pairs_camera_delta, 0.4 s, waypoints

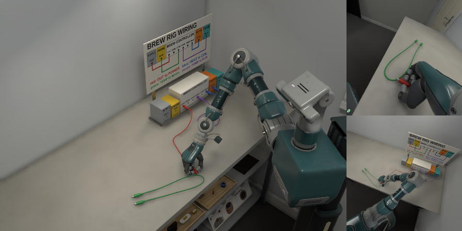R 97 257 1562, 15 89 43, -83 35 -44, 2, tips 18 34 105, 19 58 107, 6 44 74, -10 40 66, -21 39 59. Base. Camera 1161, -1 -79 -62

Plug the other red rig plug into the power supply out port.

position x=+0 y=-2 z=-2 rotation rx=-0.1 ry=+0.1 rz=-0.2 grip=-2 thumb thumb_x=+1 thumb_y=+11 thumb_z=-5 index index_x=+2 index_y=-10 index_z=-5 middle middle_x=+0 middle_y=+0 middle_z=-5 ring ring_x=+0 ring_y=+0 ring_z=-4 little little_x=+1 little_y=+1 little_z=-5
